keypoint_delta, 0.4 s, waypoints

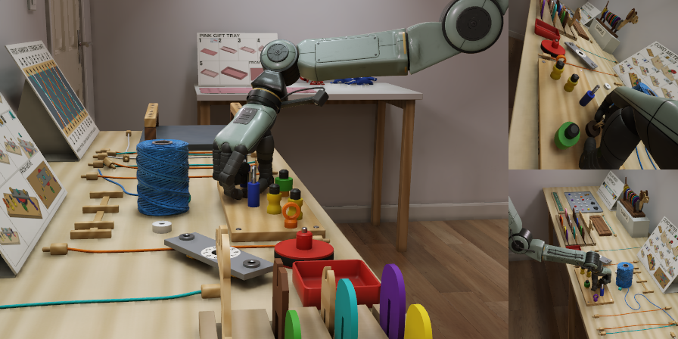R -10 303 1168, 0 100 0, -62 0 -79, 24, tips 22 26 129, 22 86 131, 8 53 90, -13 48 80. Camera 318, 0 21 98, 100 -1 0

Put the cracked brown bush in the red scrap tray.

R501504500503499504498499497t500500500i500501500m499500500r500500500
